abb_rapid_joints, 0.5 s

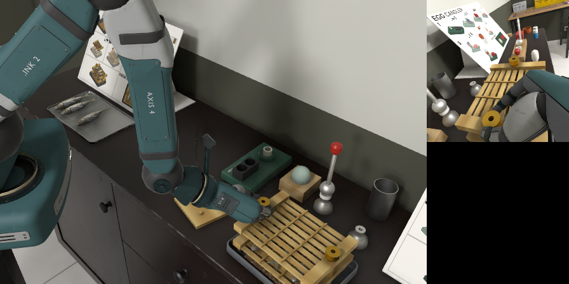R joints 5 37 141 -55 73, 543 -10 962, 63 52 -58, 56 -82 -13, 13, tips 15 27 124, 15 64 125, 7 45 63. Torso joints 708. Base. Camera 343 -625 1597, 12 79 -60, 99 -15 1
MoveAbsJ [5.5,37.0,141.0,-54.9,73.0], vmax, fine, tool0;
g_MoveTo 12.5;
Set_thumb [14.8,26.9,123.9];
Set_index [15.1,64.1,125.1];
Set_middle [6.9,44.7,62.9];
Set_torso [708.2];
Set_base [0.0,0.0,0.0];

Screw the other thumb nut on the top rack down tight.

MoveAbsJ [5.2,28.4,134.4,-24.2,52.7], vmax, fine, tool0;
g_MoveTo 19.7;
Set_thumb [14.9,20.9,124.0];
Set_index [15.4,69.9,125.2];
Set_middle [6.9,44.8,63.0];
Set_base [-0.1,0.0,0.0];
